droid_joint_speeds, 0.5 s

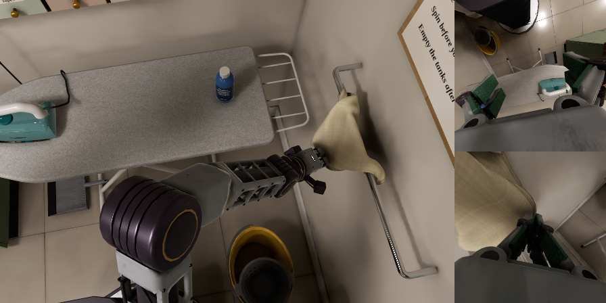R joints 145 3 138 119 26 -11 108, 458 -691 1037, 31 -67 -67, -12 67 -73, 2. L joints 143 31 -102 97 136 -101 65, 424 69 1343, 0 0 -100, 0 100 0, 112. Torso joints 352. Camera 155 -381 2002, 36 -7 -93, -18 -98 0

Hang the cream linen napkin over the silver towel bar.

[-0.02, 0.04, 0.00, -0.02, -0.01, -0.02, 0.00, 1.00, 0.00, 0.00, 0.00, 0.00, 0.00, 0.00, 0.00, 0.00, 0.000]
